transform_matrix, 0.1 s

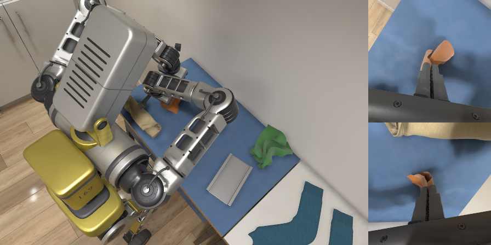R 397 75 904, 35 9 -93, -23 97 0, 2. L 495 96 943, 35 8 -93, 23 -97 0, 2. Base. Camera -84 -361 1789, 45 28 -85, 67 -73 11
right matrix: -0.908 -0.229 0.351 0.397 -0.212 0.973 0.086 0.075 -0.362 0.004 -0.932 0.904; gripper: 0.002
left matrix: 0.906 0.229 0.355 0.495 0.213 -0.973 0.084 0.096 0.364 -0.001 -0.931 0.943; gripper: 0.002
base: 0.000 0.000 0.000

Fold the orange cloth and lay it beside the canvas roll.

right matrix: -0.907 -0.280 0.314 0.396 -0.260 0.960 0.104 0.087 -0.330 0.013 -0.944 0.894; gripper: 0.000
left matrix: 0.909 0.280 0.309 0.494 0.258 -0.960 0.110 0.115 0.327 -0.020 -0.945 0.930; gripper: 0.000
